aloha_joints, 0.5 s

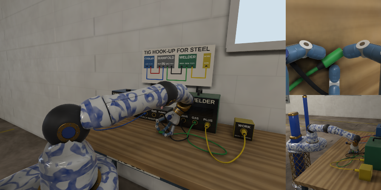R joints 39 75 47 46 -17 92 -62, 590 -117 869, -22 53 -82, 66 70 28, 30, tips 0 -21 131, 20 12 132, -19 13 133. Torso joints 516. Base. Camera -199 -313 1216, 92 37 -15, 38 -93 2
[0.688, 1.303, 0.820, 0.794, -0.293, 1.604, -1.082, 0.21, 0.000, -0.021, 0.131, 0.020, 0.012, 0.132, -0.019, 0.013, 0.133, 0.516, 0.000, 0.000, 0.000]

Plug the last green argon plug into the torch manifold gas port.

[0.728, 1.309, 0.858, 0.821, -0.314, 1.566, -1.029, 0.23, 0.000, -0.026, 0.134, 0.021, 0.012, 0.132, -0.021, 0.009, 0.133, 0.516, 0.000, 0.000, -0.001]
